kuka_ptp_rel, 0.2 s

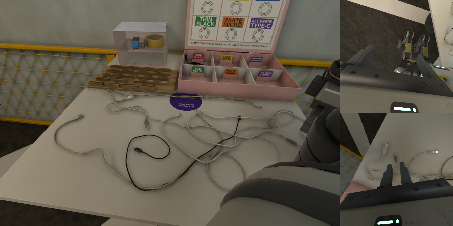R joints 81 145 -77 132 -79 91 164, 98 -490 77, 0 0 -100, -7 100 0, 20. L joints 19 147 14 91 152 -115 14, 233 330 412, 0 0 -100, 0 -100 0, 110. Torso joints 233. Base. Head -40 42. Camera 104 -54 363, 57 -48 -67, -64 -77 0

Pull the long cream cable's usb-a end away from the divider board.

R: PTP_REL {A1 -0.33, A2 -0.11, A3 1.49, A4 -0.23, A5 1.02, A6 0.81, A7 -0.14}
